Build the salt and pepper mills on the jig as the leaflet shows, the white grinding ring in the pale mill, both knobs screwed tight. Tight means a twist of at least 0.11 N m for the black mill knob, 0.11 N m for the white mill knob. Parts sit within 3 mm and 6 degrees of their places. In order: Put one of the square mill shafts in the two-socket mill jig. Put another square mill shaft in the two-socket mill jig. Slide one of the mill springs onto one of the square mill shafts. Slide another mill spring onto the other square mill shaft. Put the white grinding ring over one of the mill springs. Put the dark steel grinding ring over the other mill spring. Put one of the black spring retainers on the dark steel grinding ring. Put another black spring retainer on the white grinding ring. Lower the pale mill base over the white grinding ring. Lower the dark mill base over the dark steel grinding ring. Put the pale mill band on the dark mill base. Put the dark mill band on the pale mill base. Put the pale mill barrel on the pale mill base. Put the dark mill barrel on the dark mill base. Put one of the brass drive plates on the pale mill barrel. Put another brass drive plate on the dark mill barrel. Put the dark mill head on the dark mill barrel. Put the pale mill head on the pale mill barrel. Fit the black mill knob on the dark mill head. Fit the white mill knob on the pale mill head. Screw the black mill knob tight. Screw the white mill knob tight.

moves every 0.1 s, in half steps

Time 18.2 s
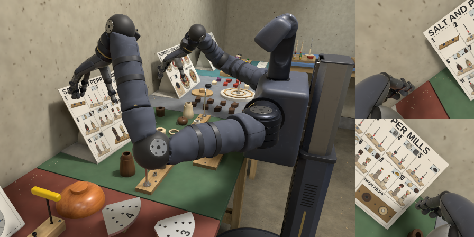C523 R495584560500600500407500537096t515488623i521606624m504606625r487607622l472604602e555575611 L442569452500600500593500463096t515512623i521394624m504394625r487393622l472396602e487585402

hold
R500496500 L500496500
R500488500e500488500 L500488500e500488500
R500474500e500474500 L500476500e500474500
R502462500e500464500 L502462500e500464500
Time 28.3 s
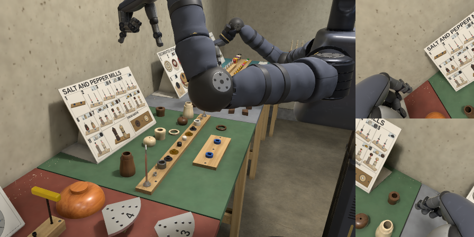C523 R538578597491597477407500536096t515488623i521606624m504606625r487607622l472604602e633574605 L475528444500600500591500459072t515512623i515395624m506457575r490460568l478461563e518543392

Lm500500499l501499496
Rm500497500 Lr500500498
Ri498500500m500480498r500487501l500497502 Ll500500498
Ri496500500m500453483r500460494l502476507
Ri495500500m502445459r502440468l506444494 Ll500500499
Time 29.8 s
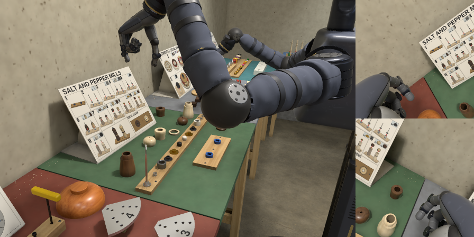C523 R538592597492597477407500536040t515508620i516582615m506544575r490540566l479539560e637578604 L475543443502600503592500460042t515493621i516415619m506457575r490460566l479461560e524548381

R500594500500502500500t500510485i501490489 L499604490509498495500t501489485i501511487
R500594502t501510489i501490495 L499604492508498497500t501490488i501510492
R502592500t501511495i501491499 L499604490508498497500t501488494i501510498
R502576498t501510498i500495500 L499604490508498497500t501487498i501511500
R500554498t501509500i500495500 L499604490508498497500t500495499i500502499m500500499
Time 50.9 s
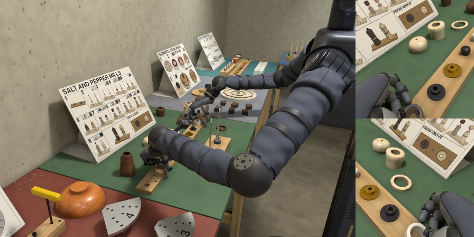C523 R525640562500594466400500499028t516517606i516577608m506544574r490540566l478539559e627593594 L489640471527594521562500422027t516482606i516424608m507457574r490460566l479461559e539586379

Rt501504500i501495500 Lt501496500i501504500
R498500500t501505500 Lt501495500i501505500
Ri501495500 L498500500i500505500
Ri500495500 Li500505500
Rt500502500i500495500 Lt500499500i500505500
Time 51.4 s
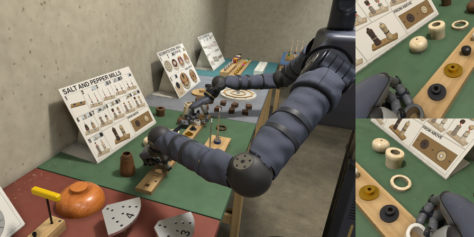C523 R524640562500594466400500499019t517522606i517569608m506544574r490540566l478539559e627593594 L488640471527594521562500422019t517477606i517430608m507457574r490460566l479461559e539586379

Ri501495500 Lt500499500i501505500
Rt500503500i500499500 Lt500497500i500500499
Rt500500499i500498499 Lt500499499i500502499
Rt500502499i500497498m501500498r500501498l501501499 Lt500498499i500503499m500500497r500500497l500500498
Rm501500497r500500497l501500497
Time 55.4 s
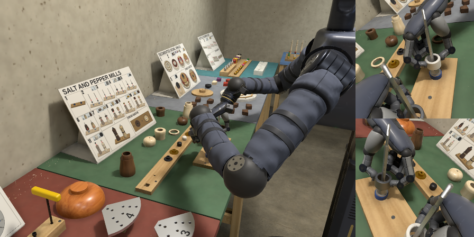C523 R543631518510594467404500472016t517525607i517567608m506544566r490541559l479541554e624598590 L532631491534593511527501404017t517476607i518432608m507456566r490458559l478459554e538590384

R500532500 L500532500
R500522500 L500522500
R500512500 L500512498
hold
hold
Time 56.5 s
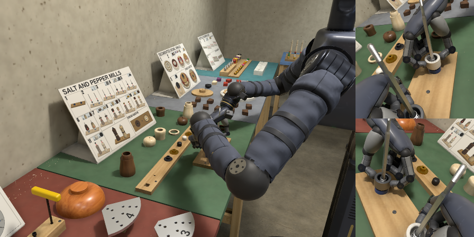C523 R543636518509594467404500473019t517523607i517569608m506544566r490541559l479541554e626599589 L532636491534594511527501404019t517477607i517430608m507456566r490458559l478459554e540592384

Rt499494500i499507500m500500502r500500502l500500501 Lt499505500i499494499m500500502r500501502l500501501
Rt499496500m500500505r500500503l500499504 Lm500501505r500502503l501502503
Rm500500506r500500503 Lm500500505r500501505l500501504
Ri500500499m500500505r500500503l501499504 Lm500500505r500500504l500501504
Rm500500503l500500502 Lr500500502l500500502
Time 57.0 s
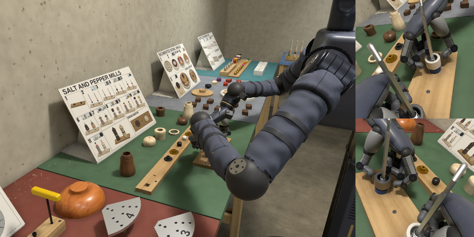C523 R543636518509594467404500473027t516518607i516576608m506544572r490541563l478539558e626599589 L532636490534594511527501404027t516482607i516424607m507456572r490460564l478461558e540592384

Rm500500502r500500502 Lr500500502l500500502
Rm500500502r500500502l500500501
R499492504m500500502 L496492499
R496476514 L486476496l501500500
R490468529 L471468492500498500500
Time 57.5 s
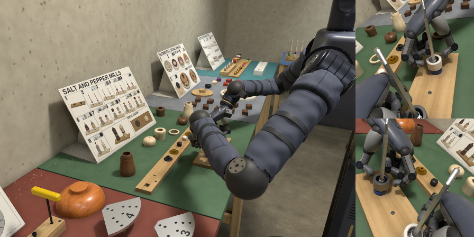C523 R543634519509594467404500473027t516518607i516575607m506543575r490541566l478539560e625598590 L531634490534594511527501404027t516482607i516424607m507456574r490460566l478461560e539591384

R484472544 L453472488500492500500m500500501
R470484560 L431484485500484500500e491478491
R451500578 L412500478498472500500
R438512588 L398512476498464502500
R433516590 L396516476498460502500
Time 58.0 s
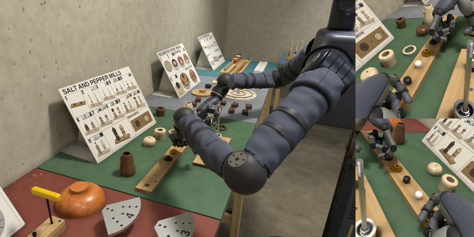C523 R532632537510594467404500473027t516518607i516575607m506543575r490541566l478539560e623592594 L511631485531594516546500411027t516482607i516424607m507456575r490460566l479461559e537587382

R441512579 L408514478500466500500
R458510561 L430510482500476500500
R475506537 L459508488500486502500
R490502515 L482502496
hold
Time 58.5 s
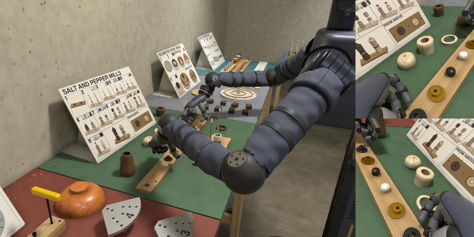C523 R522634550510594467404500472027t516518607i516575607m506543575r490541566l478539560e617591594 L495634481527594522562500422027t516482607i516424607m507456575r490460566l479461559e537587383

hold
L502500500
hold
R500502500t501504500i501496500 L500502500t501496500i501504500
R496508499t501510500i501492500 L497508504t501490500i501508500
R490516497t500503500i500498500m500500498r500500499l501500499 L497516508t500497499i500502499m500500499r500500499l500500499
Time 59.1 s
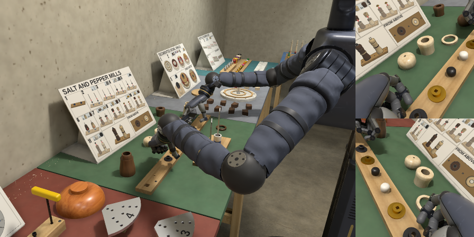C523 R522634550509594467404500473021t517522607i517571607m506543575r490541566l478539560e617591593 L495635482527594522562501421021t517478607i517428607m507456575r490460566l479461559e537587383

R488518496i500498501m500500499r500499500l501500500 L495520509t500501500i500502500m499500500r499500500l500501500
R488518496t501504500i501496501 L495520509t501496500i501504501
R494518499t500499499i500496499 L497518508t501494500i500504501l500500501
R498516500t500501500i500497500m500500501 L499514504t500497500i500504500
R498514498t500503500i500498500 L500514500t500498500
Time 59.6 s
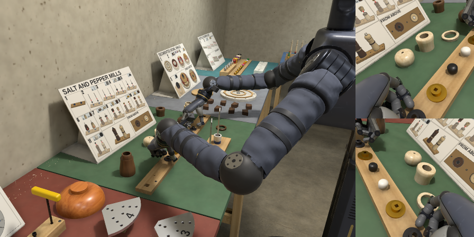C523 R520639550510594467404500473016t517524606i517567607m506543574r490540566l479539559e615593591 L494639484527594522562500421013t517473606i517433608m506456574r490460566l479461560e537590386

R498514498t501504500 L500514500i500502500
Rt501501500 L500510502t500501499i500502499m501500500l500500499
Rt500501499i500497499m500500499r500501499l500500499 Lt500499499i501504499m501500497r500500497l500500497
Rt500502499m500500497r500500497l500500497 L500502500l501500497
Rt500501499 Lm500500497r500500497
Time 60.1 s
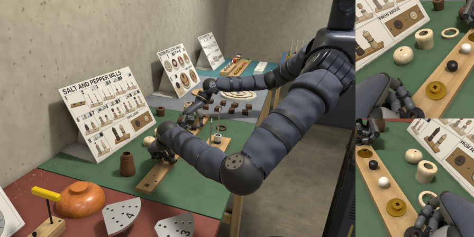C523 R519641549509594467404500473010t517528606i518563607m506543573r490540565l479539558e615593591 L494641484527594522562500421010t517471605i518437607m507456572r490460564l479461557e537590386

Rt500501500i500498500m500500497r500500497l500500497 Lt500499500i500503500m500500497r500500497l501499498
Rt500501500i500498500m500500497r500501498l500501498 L498500500t500499500m500500497l500500498
Rt500504501i500496501m500500503r500500503l500500503 Lt500498500m500500497r500499497l500499498
Rt500504501i500496501r500500504 L498500500t500498500i500502499m500500497l500499498
Rt500504501i500495501 Lt500498500i500502499
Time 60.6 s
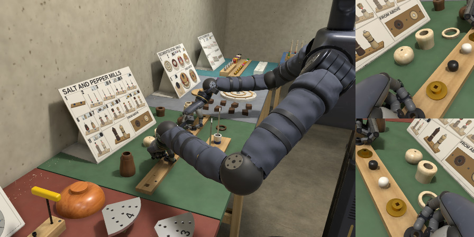C523 R519641549509594467404500473005t517531606i518560608m507543573r490540565l478539558e615593591 L493641484527594522562500421006t518469605i518440607m507456567r490459560l478460554e537590386

Rt500500499i500499499 Lt500498500i500503500r500499499
Rt501502498i501497497m500500498r500500498l501500499 L500500500t500499500i500502500
Rm500500497r500500497l501500497 Lm500500501
Ri500497499m500500497r500500497 Li500502499r500500501l501500501
R500498500t499501500m500500497r500500497l500500498 L500498500
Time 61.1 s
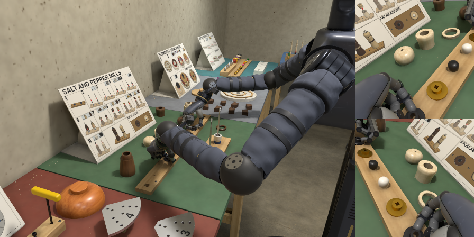C523 R519641549509594467404500473004t518532606i518559607m507543572r490540563l479539557e615593591 L493641484527594522562501421005t518468606i518440607m507456567r490459559l478459554e537590386

R500488500m500500497r500501498l500501498 L500486500m500500501
R502472498 L502468500500502500500
R513450482e506480517 L514444502500508500500
R525434463 L529426506500514500500
R537426452 L545416508500518500500
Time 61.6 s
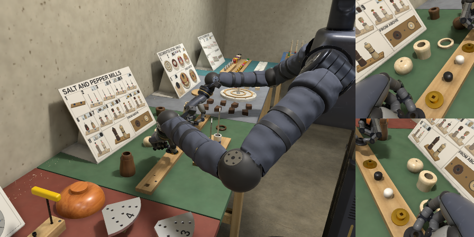C523 R522631546509594467404500473004t518532606i518559608m507543568r490541561l479540555e616590594 L496630484528594520558501418005t518468606i518440607m507456568r490459560l479459555e535586385

R539420449 L559416510500520500500
R539418447 L567418511498520500500
R538420445 L573422514498520498500
R540422445t500502499i501496498r500501499 L575424514500520498500t500498500i501503499
R542422443m500501499l500500499 L577426512500520498500e483478506
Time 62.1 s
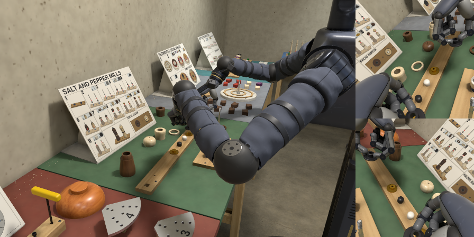C523 R533610531509594468404500473004t518532606i518559608m507543568r490541561l479540555e617585597 L515609488531594514542500409005t518468606i518440607m507456568r490459560l479459555e532581384

R542426441r499501498 L579432513500520498500t500498499i501504499m500500499r500500499e480480511
R540436443m500500499 L579444513500520498500t500497499l500500499
R532466454m500500499 L561472512500514500500
R522496469 L539500509500508500500
R510508485t500501499 L520508505500504498500t500498499
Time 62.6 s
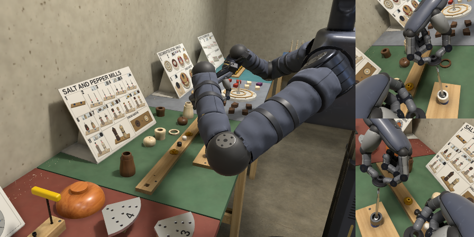C523 R542597519509594467404500473004t518533606i518559608m507544567r490542559l478540554e612584596 L531597490532594510529500404004t518467606i519440608m507456567r490459559l478459554e529578387

R503504496 Lt500499499
R500500500i500497498m500500501r500500501 Lm500500501l500500501
Lr500500501
R500502500l501500501 L498502500
R500512500 L498512500500500502500
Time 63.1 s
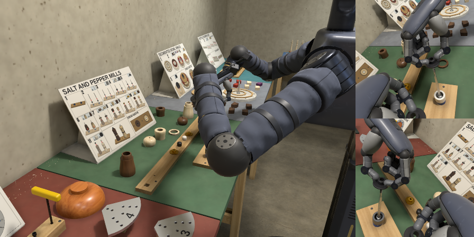C523 R543598518509594467404500473004t518533606i518559608m507544567r490542560l478540554e612584596 L533598491533594510528500404004t518467606i519440608m507456568r490459560l478459554e529579387

R502522502 L496522499499500506500
R502524502 L498524500
R500526500 L500526500
R500538500 L500538500
R500554500 L500552500
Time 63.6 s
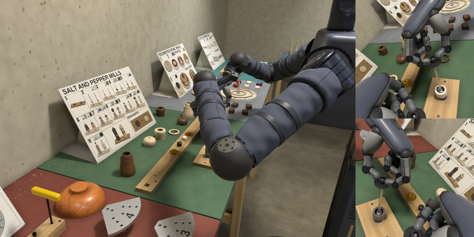C523 R543604518509594467404500472004t518533606i518559608m507544567r490542560l479540555e615587595 L532604491531595509528500404004t518467606i519440608m507456568r490459560l478459555e531581386

R500564500 L500564500
R500568500 L500570500
R500570500 L500572500
R500568500 L500568500
R502558500 L502558500
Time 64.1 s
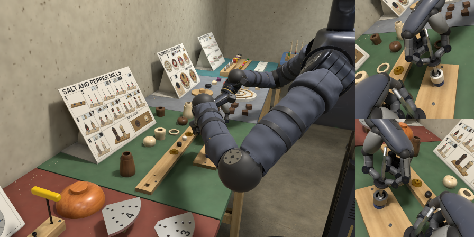C523 R543624518510594467404500472004t518533606i518559608m507544567r490542560l479540555e621594593 L532624491531595509528500404004t518467606i519440608m507456568r490459560l478459555e536587384

R500544500 L500544500
R500532500e508504497 L500532500
R500524498 L500524500
R500512500 L500512500
R502504500 L500504500
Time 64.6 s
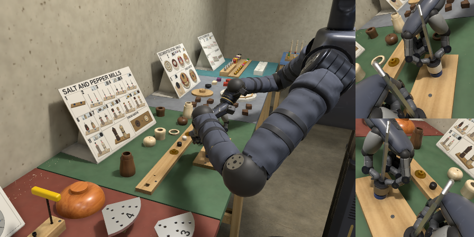C523 R543632518509594467404500473004t518533606i518560608m507544567r490542560l479540555e624595592 L532632491531595509528501404004t518467606i519440608m507456568r490459560l478459555e538590384

hold
hold
hold
Rt499500500 Li500502499
Rt499500500i500499500 Li500501500
Rt500499500i500501500 Lt500501500i500499500
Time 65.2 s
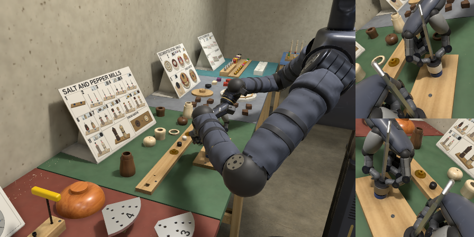C523 R543632518509594467404500473005t518532606i518560608m507544567r490542560l479540555e624595592 L532632491530595509528501404004t518467606i518440608m507456568r490459560l478459555e538590384

Rt501498500i500502500 Lt500503501i500498500
Rt500496500i499504500 Lt500504501i500496500
Rt500495502i499505500 Lt500505500i500495500
Rt498487500i498514500m500500503r500500502l500500502 Lt498513501i498486500m500500503r500500502l500500502
Rt497485501i498518499m500499505r500498503l500499503 Lt498517500i497482499m500500505
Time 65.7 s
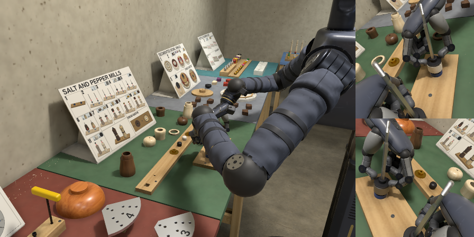C523 R543632518509594467404500473020t517523607i517571608m507544569r490542562l479540556e624595592 L532632491530595509528500404020t517477606i518429608m507457569r490459562l478459556e538590384

Rt496485500i498515499m500499505r500498503 Lt498515500i497484499m500500505r500500503
Rt499495500i499504500r500499503l500499503 Lt499506500i499496500l500500502
R500496502t501501499i500498500m500500502 L500496500t499499499i500503500r500500502
R497484510t501503499i500496501r500500502 L492484497t500497499m500500501r500500502
R493474519t501502499 L481474493t500497499l501501501
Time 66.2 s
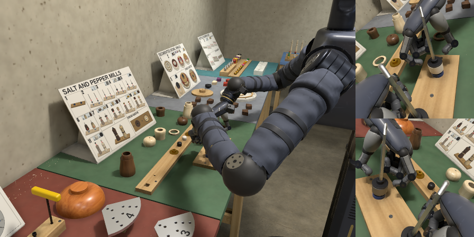C523 R543631519509594467404500473029t516516607i516578607m507543574r490540565l478539559e624595592 L532631490531595509528500404030t516484607i516423607m507457574r490459565l478459558e538589384

R490472533i500499500 L467472492r500501501
R485476548 L453478488500498500500r500501501
R479484568500502500500 L438484480500492500500l500501501
R475490583500504500500 L423488472500488500500
R471492593500506500500 L414492466500486498500
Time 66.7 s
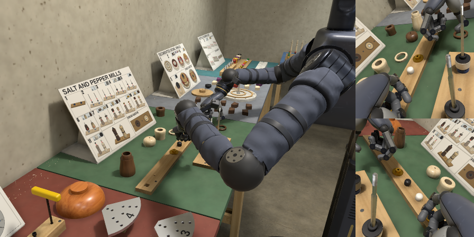C523 R537626536509594467403500474028t516517606i516577607m507543574r490540566l478539560e626588598 L515626485530595511534500406028t516482606i516423607m507457574r490460566l478461559e536584382

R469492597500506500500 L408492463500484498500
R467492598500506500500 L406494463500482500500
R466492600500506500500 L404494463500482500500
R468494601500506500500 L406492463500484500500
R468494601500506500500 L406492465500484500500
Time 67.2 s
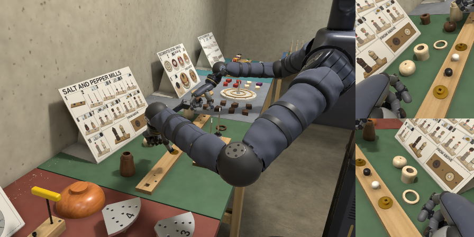C523 R528623563507594466402500480028t516517606i516577607m507543574r490540566l478539560e626582601 L489624475529594516548500412028t516482606i516423607m507457574r490460566l478461560e534581382

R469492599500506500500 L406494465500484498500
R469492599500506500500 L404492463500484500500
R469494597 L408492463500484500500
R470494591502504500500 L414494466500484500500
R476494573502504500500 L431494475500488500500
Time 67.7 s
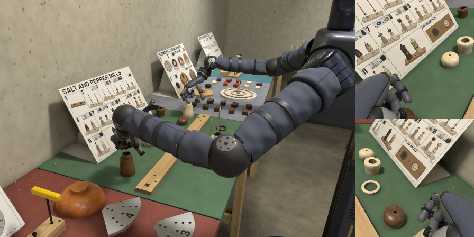C523 R520622587506594466401500484028t516517606i516577607m507543574r490540566l478539560e619580601 L467622466528594521559500420028t516482606i516423607m507457574r490460566l478461560e529580388

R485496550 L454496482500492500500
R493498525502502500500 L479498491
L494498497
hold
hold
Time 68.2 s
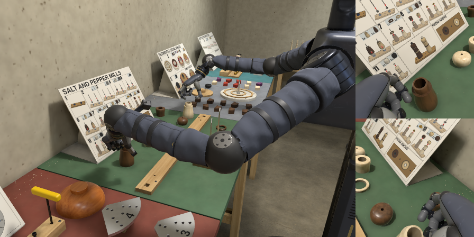C523 R518621594505594466401500485028t516517606i516577607m507543574r490540566l478539560e616579600 L460621463527594522562500422028t516482606i516423607m507457574r490460566l478461560e527579390

R500504500 L500502502
R492516499 L498502516
R482530498 L493500533
R484536498 L489500553
R492532499 L487500565e477496547
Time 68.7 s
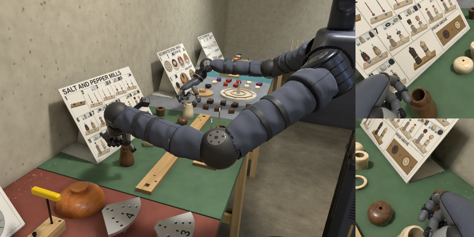C523 R515627593505594466401500485028t516517606i516577607m507543574r490540566l478539560e613581598 L458622472527594522562500422028t516482606i516423607m507457574r490460566l478461560e525580396

R500520500 L490500557
R502506500 L495496540
L500498518
Rm499500501 L499500504
hold
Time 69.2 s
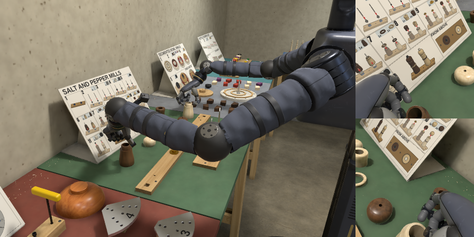C523 R515629593505594467401500485028t516517606i516577607m506543574r490540566l478539560e613582597 L457621479527594521562500422028t516482606i516423607m507457574r490460566l478461560e522579403

Rm499501501
Rt500504500i500496500m500501501
Rt501505500i501495500
Ri501495500
Rt500503500i500495500
Ri500495500
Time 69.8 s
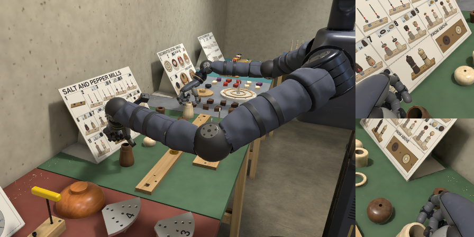C523 R515629593505594467401500485020t517522606i517571607m506544574r490540566l478539560e613582597 L457621479527594522562500422028t516482606i516423607m507457574r490460566l478461560e522579402

Rt500501500i500495500
Rt500498500i500498500
Rt500501499i500497499m500500498r500501499l501500499
Rt500503499i501496498m500500497r500500497l501500497
Rt500504499m500500497
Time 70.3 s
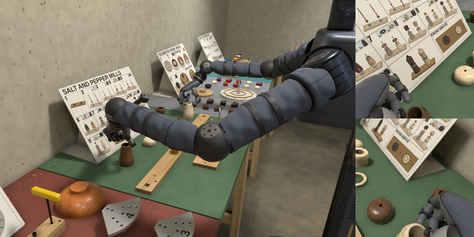C523 R515629593505594467401500485018t517523606i517568607m506544572r490540565l479539558e613582597 L457622479527594522562500422028t516482606i516423607m507457574r490460566l478461560e522579402

Rt501505499i501495499m500500497r500500497l501500497
Rm500500497r500500497l501501497 L500502502
Rt500504499m500500497 L493516509
R498500498m500500497r500500497l500500498 L488530515
Rm500500497l500500498 L490534513
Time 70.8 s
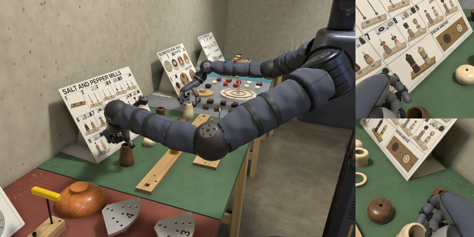C523 R515629593505594467401500485017t517524607i517568608m506544567r490540560l479540554e613582597 L456625481527594522562500422028t516482606i516423607m507457574r490460566l478461560e521580406

Rm500500497r500501497l500500498 L495530505
L500518502
Rm500501497l500501499
hold
Rr500501499l500501499
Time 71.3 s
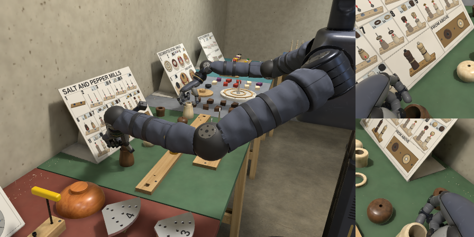C523 R515629593505594467401500485018t517524607i517568608m506545563r490541557l478541552e613582597 L455629481527594522562500422028t516482606i516423607m507457574r490460566l478461560e522582408

Lt501496500i501504500
Lt501495500
Rr499501499l500501499 Li501505500
Li500504500
Lt500499500i500504501
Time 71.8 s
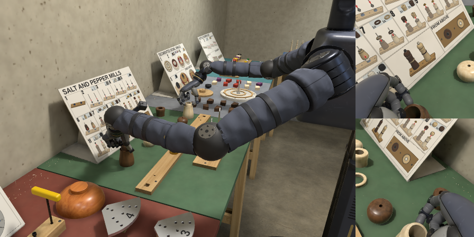C523 R515629593505594467401500485018t517524607i517568608m506545563r490542556l478542551e613582597 L455629481527594522562500422020t517477606i517429607m507457574r490460566l478461560e522582408

Lt500499500i500504501
Lt500501500i500501500
Lt500498499i500502498m500500499r500500499l501500499
Lt500496499i500503498m500500497r500500497l501499497
hold
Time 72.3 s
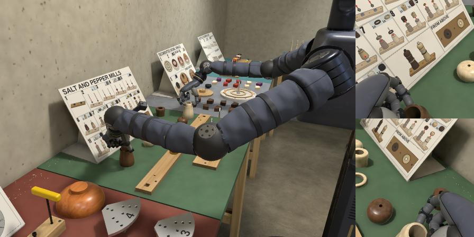C523 R515629593505594467401500485018t517524607i517568608m506545563r490542556l478542551e613582597 L455629481527594521562500422018t517476606i517431607m507457572r490460564l479461558e522582407

Lt501496499i501505499m500500497r500500497l501500497
R500498500 L500498500m500500497r500500497l500500498
R500486500 L500486500t501496499m500500497r500500497l500500498
R503472494e507484511 L504472501500502500500t500496499m500500497r500500497l500500498
R512460471 L530460504500506502500m500500497r500500497l500499498
R521454446500498500500 L556452505500508500500m500500497l500499498
